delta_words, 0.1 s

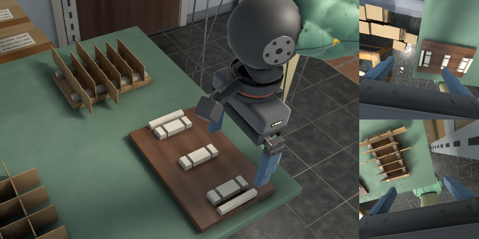R -177 459 1001, 0 100 0, -50 0 87, 110. L 114 458 410, 0 100 0, -50 0 87, 110. Camera 696, 4 70 72, 100 -6 0

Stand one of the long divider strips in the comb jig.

R right 0 L near 1
